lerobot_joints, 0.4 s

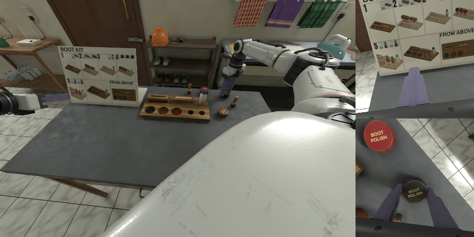R joints 73 77 -77 54 89 -85 -17, 406 -673 833, 0 0 -100, -10 -100 0, 54. L joints 74 20 -61 50 88 -45 -30, 769 65 954, 59 -60 -54, -71 -70 0, 0. Torso joints 314. Base. Head -40 49. Camera 130 -51 1280, 51 -42 -75, -64 -77 0
{"right_j1.pos": 73.1, "right_j2.pos": 76.7, "right_j3.pos": -76.6, "right_j4.pos": 54.3, "right_j5.pos": 88.6, "right_j6.pos": -85.1, "right_j7.pos": -17.2, "right_grip.pos": 42, "left_j1.pos": 73.5, "left_j2.pos": 19.7, "left_j3.pos": -60.5, "left_j4.pos": 50.4, "left_j5.pos": 88.1, "left_j6.pos": -44.6, "left_j7.pos": -29.8, "left_grip.pos": 0, "t1.pos": 314.1, "forward.pos": 0.0, "left.pos": 0.0, "turn_left.pos": 0.0, "pan.pos": -40.0, "tilt.pos": 48.7}

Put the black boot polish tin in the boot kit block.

{"right_j1.pos": 77.4, "right_j2.pos": 77.7, "right_j3.pos": -74.2, "right_j4.pos": 58.4, "right_j5.pos": 85.9, "right_j6.pos": -91.4, "right_j7.pos": -14.2, "right_grip.pos": 34, "left_j1.pos": 73.5, "left_j2.pos": 19.7, "left_j3.pos": -60.5, "left_j4.pos": 50.4, "left_j5.pos": 88.1, "left_j6.pos": -44.6, "left_j7.pos": -29.9, "left_grip.pos": 0, "t1.pos": 314.2, "forward.pos": -0.1, "left.pos": 0.0, "turn_left.pos": 0.0, "pan.pos": -39.9, "tilt.pos": 48.7}
